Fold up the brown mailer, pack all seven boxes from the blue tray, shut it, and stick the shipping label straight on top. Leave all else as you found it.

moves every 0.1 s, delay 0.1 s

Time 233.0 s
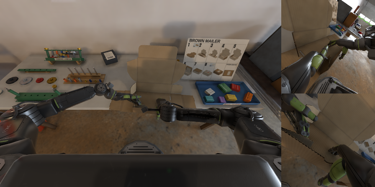C555 R527643317500600499510501600096t515492623i521605624m504607625r487607622l472603603e602593282 L489631314553549431431477431000t556396574i516399625m504393625r487393622l471396602e391586283 E500555

Li508491497
Li508493498
Li508494498
Li505495498
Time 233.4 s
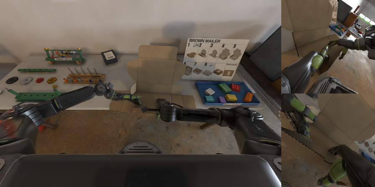C555 R527643317500600499510501600096t516492623i521605624m504607625r487607622l472603603e602593282 L489631313553549431431477431000t556396574i525391623m504393625r487393622l471396602e391586283 E500555

Li500499500
Li494504502
Rt499500500 Li492510503
Li492512503
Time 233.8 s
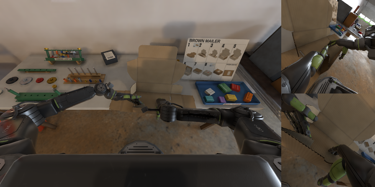C555 R527643317500600499510501600096t516492623i521605624m504607625r487607622l472603603e602593282 L489631313553549431431477431000t556396574i521395624m504393625r487393622l471396602e391586283 E500555

Li494510502
Rm501488502 Li497498499
Li503494499
Li507494499
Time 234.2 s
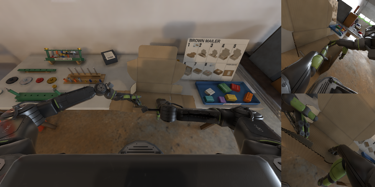C555 R527643317500600499510501600096t515492623i521605624m504606625r487607622l472603603e602593282 L489631313553549431431477431000t556396574i516403626m504393625r487393622l471396602e391586283 E500555

Li507494499
Li508494498
Li506495498
Rm500488502 Li503494498
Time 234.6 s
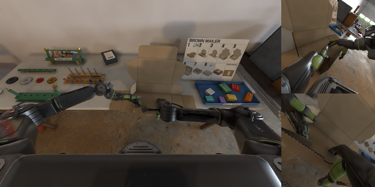C555 R527643317500600499510501600096t515492623i521605624m504606625r487607622l472603603e602593282 L489631313553549431431477431000t556396574i526398626m504393625r487393622l471396602e391586283 E500555

Rt501500500 Li497494498
Li493494497
Li493495497
Li492496498
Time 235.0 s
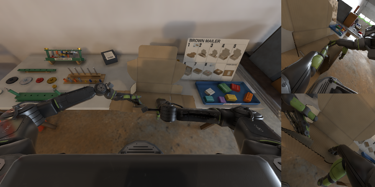C555 R527643317500600499510501600096t516492623i521605624m504606625r487607622l472603603e602593282 L489631313553549431431477431000t556396574i521393624m504393625r487393622l471396602e391586283 E500555

Li495494497
Li499495498
Li504501501
Li505504502
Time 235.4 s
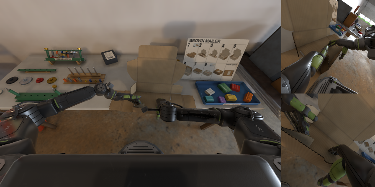C555 R527643317500600499510501600096t516492623i521605624m504606625r487607622l472603603e602593282 L489631313553549431431477431000t556396574i517389622m504393625r487393622l471396602e391586283 E500555

Rt499501500 Li505507503
Li505509503
L498499502500498500500i505506502
L494499505500493500500i503506502
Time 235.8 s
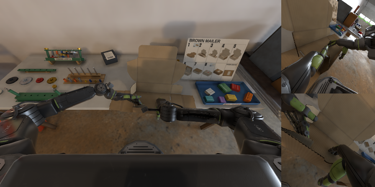C555 R527643317500600499510501600096t515492623i521605624m504606625r487607622l472603603e602593282 L489631314553549431432477431000t556396574i524398625m504393625r487393622l471396602e391586283 E500555

Rm500489503 L489500508500488500500i499506502
L485500508500485500500i495506502
L481499505500484500500i493500500
L477499502500484500500i495493498
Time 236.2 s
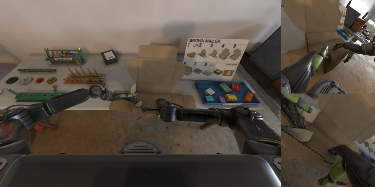C555 R527643317500600499510501600096t515492623i521605624m504607625r487607622l472603603e602593282 L483631318566549444448477418000t556396574i520402627m504393625r487393622l471396602e384583276 E500555

L475500496500485500500i500492498
Rt501500500 L474500491501486501500i502494498
Rm501488502 L474499490505489502500
L473498492510494505500i501498499
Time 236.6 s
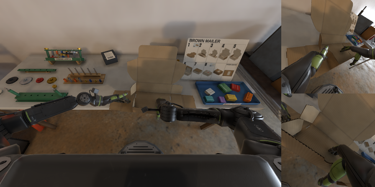C555 R527643317500600499510501600096t516492623i521605624m504607625r487607622l472603603e602593282 L472631316576552460466479408000t556396574i520397625m504393625r487393622l471396602e375576264 E500555

L474498495513499507500
L476499496514501507500i501497499
L480501495514501507500
L484502493514501508500
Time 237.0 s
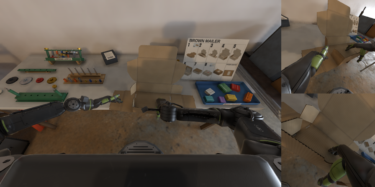C555 R527643317500600499510501600096t516492623i521605624m504606625r487607622l472603603e602593282 L461631314570566474468495405000t556396574i521397625m504393625r487393622l471396602e370569255 E500555

L487504490515501508500
L489506488515501508500
L492507488512501507500
L496505490509501505500
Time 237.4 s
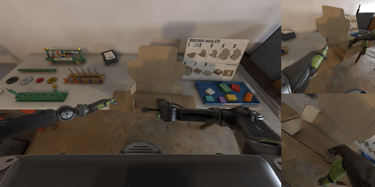C555 R527643317500600499510501600096t516492623i521605624m504607625r487607622l472603603e602593283 L455634310561578488467512406000t556396574i521396625m504393625r487393622l471396602e367564250 E500555

L500504491508501504500
Rt499500501e500500500 L500504492507501504500e500506487
L500504492507500504500e500513481
Rt499498500 L500506490507500504500
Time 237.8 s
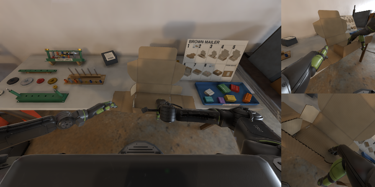C555 R527643317500600499510501600096t515492624i521605624m504606625r487607622l472603603e602593283 L454637306557582496464520409000t556396574i521396625m504393625r487393622l471396602e367566244 E500555

Rt500498499 L499503491508500504500
Rm500489503 L499506491507500504500
Rt500498500 L500507491509501505500
L500510488512501506500
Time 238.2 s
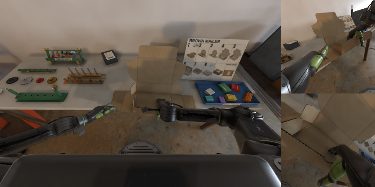C555 R527643317500600499510501600096t515489623i521605624m504606625r487607622l472603603e602593283 L454639303552585506462529412000t556396574i521396625m504393625r487393622l471396602e369572234 E500555

Rt500498500 L499513487513501507500
L499516487514501508500
L500520489515501508500
Rm501489502 L501525492514500508500
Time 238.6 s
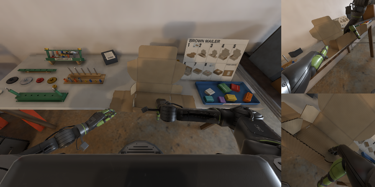C555 R527643317500600499510501600096t515487623i521605624m504606626r487607622l472603603e602593283 L453646298543587524457543421000t556396574i521396625m504393625r487393622l471396602e375582218 E500555

L504528497513500507500
L506530501512501507500
L506528503511501506500
L505523503508501504500
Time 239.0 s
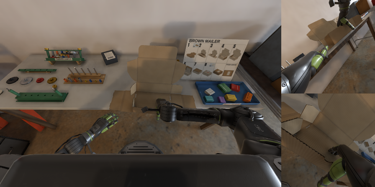C555 R527643317500600499510501600096t515487623i521605624m504606625r487607622l472603603e602593283 L454657298535585539452552429000t556396574i521396625m504393625r487393622l471396602e384592210 E500555

L504515502505501503500
Rt500501500
L501501501
hold
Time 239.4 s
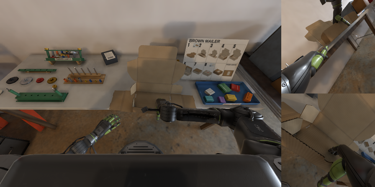C555 R527643317500600499510501600096t515488623i521605624m504606625r487607622l472603603e602593283 L455662298532584544450555433000t556396574i521396625m504393625r487393622l471396602e390599208 E500555

Rm500490502
Rt500499500
hold
L500500502
L500500503
Rt500501500
hold
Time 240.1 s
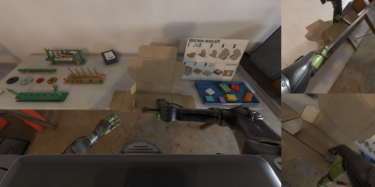C555 R527643317500600499510501600096t515487623i521605624m504607625r487607622l472603603e602593283 L454662299533584544450555433000t556396574i521396625m504393625r487393622l471396602e390599208 E500555

hold
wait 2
Lt508507505
Lt519532522
Lt508566542
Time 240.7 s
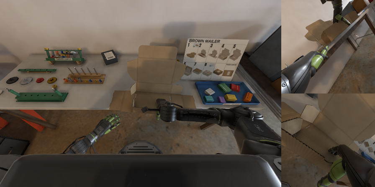C555 R527643317500600499510501600096t515488623i521605624m504606625r487607622l472603603e602593283 L454662299532584544450555433000t561400578i521396625m504393625r487393622l471396602e390599208 E500555

Lt471591544
Lt448582527l501500500
Lt452551507
Lt476524497
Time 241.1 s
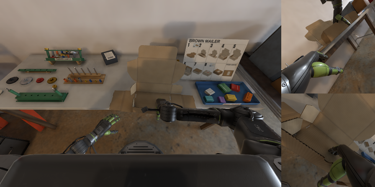C555 R527643317500600499510501600096t515488623i521605624m504606625r487607622l472603603e602593283 L454662299533584544450555433088t533497626i521396625m504393625r487393622l471396602e390599208 E500555

Lt489509497
Rm500490502
hold
Ll500499500
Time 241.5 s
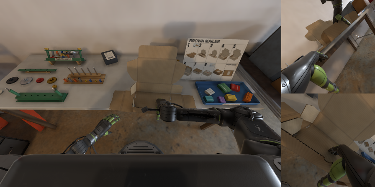C555 R527643317500600499510501600096t515488623i521605624m504606625r487607622l472603603e602593283 L454662299533584544450555433096t516512623i521396625m504393625r487393622l472396602e390599208 E500555

hold
hold
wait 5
Rt501500499
hold
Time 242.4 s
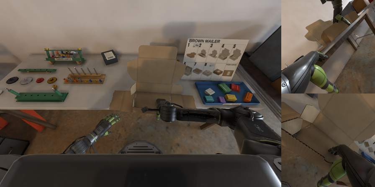C555 R527643317500600499510501600096t515488623i521605624m504606625r487607622l472603603e602593283 L454662299533584544450555433096t515512623i521396625m504393625r487393622l472395602e390599208 E500555

hold
Rt500503501
Rt500504502
Rt500504502
hold
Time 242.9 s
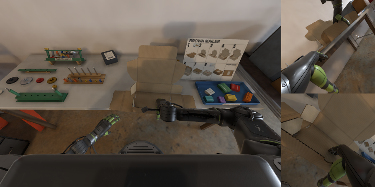C555 R527643317500600499510501600096t516491623i521605624m504607625r487607622l472603603e602593283 L454662299533584544450555433096t515512623i521396625m504393625r487393622l472395602e390599208 E500555

hold
Rt500500499m500489502
hold
hold
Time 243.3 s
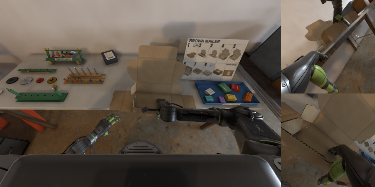C555 R527643317500600499510501600096t516493624i521605624m504606625r487607622l472603603e602593283 L454662299533584544450555433096t515512623i521396625m504393625r487393622l472395602e390599208 E500555

Rt500500501
Rt500501501
hold
Rt500500499
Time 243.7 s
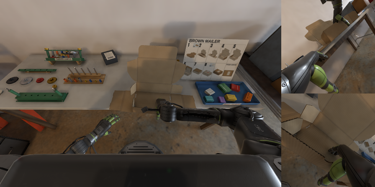C555 R527643317500600499510501600096t516493624i521605624m504606625r487607622l472603603e602593283 L454662299533584544450555433096t515512623i521396625m504393625r487393622l472395602e390599208 E500555

hold
Rt499496500m500490503
hold
Rt500497500
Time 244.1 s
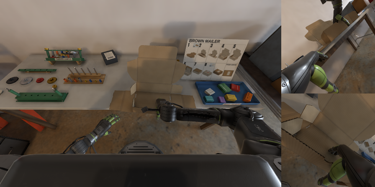C555 R527643317500600499510501600096t515490623i521605624m504607625r487607622l472603603e602593283 L455662299533584544450555433096t515512623i521396625m504393625r487393622l472395602e390599208 E500555

Rt500498499
hold
Rm500489502 L503499503
L511499510
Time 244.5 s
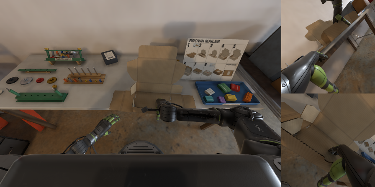C555 R527643317500600499510501600096t515488623i521605624m504607625r487607622l472603603e602593283 L455663299532584544450555433096t515512623i521396625m504393625r487393622l472395602e390599209 E500555

L518498516
Rt500500501 L518496517
L515493514
L509490509
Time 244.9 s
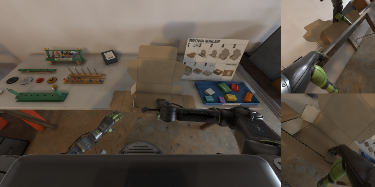C555 R527643317500600499510501600096t515487623i521605624m504606625r487607622l472603603e602593283 L461661305532584544450555433096t515512623i521396625m504393625r487393622l472395602e392604214 E500555

L503486504
L499483503500501500500m500499500
L495482504500503500500m499498500
Rt500501500 L489479506500506500500m499497500
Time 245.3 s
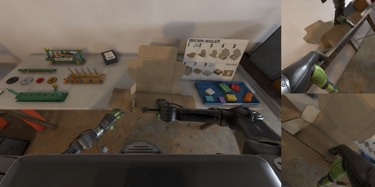C555 R527643317500600499510501600096t515488623i521605624m504607625r487607622l472603603e602593283 L462656306533584543449554434096t515512623i521396625m505396626r487393622l472395602e388601216 E500555

L484476509500508500500m499496499
L481475513500511499500m499495499
Rt500499500 L480473517500514499500r500500499
Rm501488503 L481470521501516499500r500498499e472452546
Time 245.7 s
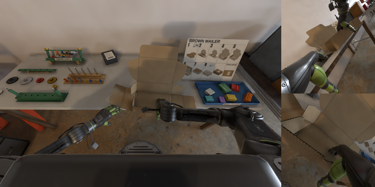C555 R527643317500600499510501600096t515489623i521605624m504607625r487607622l472603603e602593283 L455646310539584539440555442096t515512623i521396625m504393625r488395623l472395602e373584232 E500555

L485468522501517498500e483459538
L494469518501517498500r500497499e491472531
Rm500487502 L504470516501516498500e497484526
L513474515500516498500m500498499e502498524
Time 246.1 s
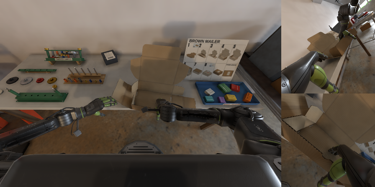C555 R527643317500600499510501600096t515487623i521605624m504607625r487607622l472603603e602593283 L451634317549582531430557457096t515512623i521396625m504394626r488393622l472395602e369572243 E500555

L519476516500516499500r500501500
L524481515500516499500m499496499
L528484514501516498500
L531489513500515498500
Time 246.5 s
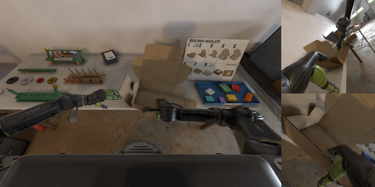C555 R527643317500600499510501600096t515487623i521605624m504606625r487607622l472603603e602593283 L458624322556581518423559475096t515512623i521396625m505395625r488393621l472395602e371573254 E500555

L530493510500512500500
L518496505500507500500
hold
Rm500488503 L501499501500499500500i497497499
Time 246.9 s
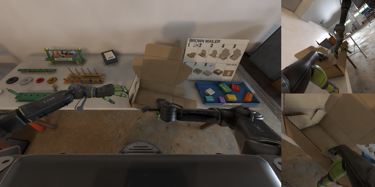C555 R527643317500600499510501600096t515487623i521605624m504606625r487607622l472603603e602593282 L469621326560580508421560490096t515512623i523397625m503393625r488393621l472395602e377579266 E500555

Li497496499
Lm501498500
Li496496498
Li496496498
Li496495498
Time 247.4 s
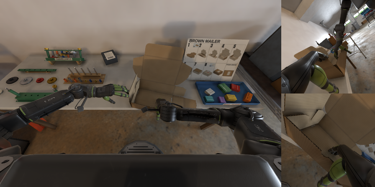C555 R527643317500600499510501600096t515487623i521605624m504606625r487607622l472603603e602593283 L469620326560580508421560490096t515512623i523397625m503394625r488393621l472395602e377579266 E500555

Rm501488503 Li495494498m502497500
hold
Li495495498
Lm502498500
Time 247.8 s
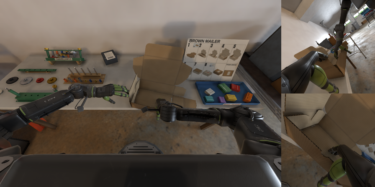C555 R527643317500600499510501600096t515487623i521605624m504606626r487607622l472603603e602593283 L469620326560580508421560490096t515512623i522395624m503393625r488393621l472395602e377579266 E500555

Li495496498
Rm500488502 Li495496498
Li494497498
hold
Lm503499500
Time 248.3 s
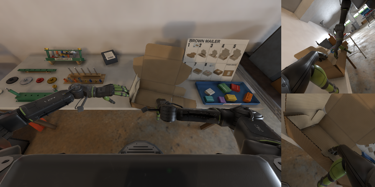C555 R527643317500600499510501600096t515487623i521605624m504607625r487607622l472603603e602593283 L469620326560580508421560490096t515512623i521393623m503393625r488393621l472395602e377579266 E500555

Li495499499
hold
Lm502498499
Li495499500
Li495500500
Li495501500
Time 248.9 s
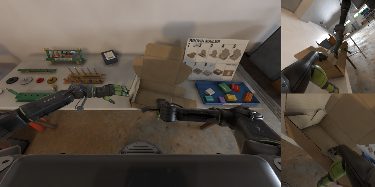C555 R527643317500600499510501600096t515487623i521605624m504607625r487607622l472603603e602593283 L469620326560580508421560490096t515512623i521393624m505394625r488393621l472395602e377579266 E500555

Rm501488502
L500500502i496501499
Li496502500m501497500
Rm500487502 Li496504501m501496500
Li496507502
Li496509502m500495499
Li497509502
